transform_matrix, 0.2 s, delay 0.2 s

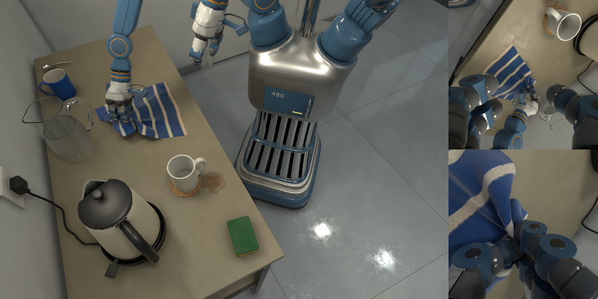R 507 -488 895, 56 3 -83, 82 6 56, 0, tips 0 -11 113, 18 2 116, -18 2 116. L 423 -208 1146, 20 -24 -95, 98 3 20, 46, tips 0 35 116, 16 -34 117, -15 -33 118. Camera 951 52 1584, -51 -22 -83, -33 94 -4
right matrix: -0.068 0.825 0.562 0.507 0.998 0.064 0.028 -0.488 -0.013 0.562 -0.827 0.895; gripper: 0.000; thumb: 0.000 -0.011 0.113; index: 0.018 0.002 0.116; middle: -0.018 0.002 0.116
left matrix: 0.018 0.979 0.202 0.423 0.970 0.032 -0.240 -0.208 -0.242 0.200 -0.949 1.146; gripper: 0.046; thumb: 0.000 0.035 0.116; index: 0.016 -0.034 0.117; middle: -0.015 -0.033 0.118

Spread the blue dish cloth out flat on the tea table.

right matrix: -0.338 0.757 0.559 0.507 0.935 0.336 0.110 -0.487 -0.105 0.560 -0.822 0.895; thumb: 0.000 -0.002 0.107; index: 0.016 -0.007 0.110; middle: -0.016 -0.007 0.110
left matrix: 0.018 0.979 0.202 0.423 0.970 0.032 -0.240 -0.209 -0.241 0.201 -0.949 1.146; gripper: 0.045; thumb: 0.000 0.035 0.115
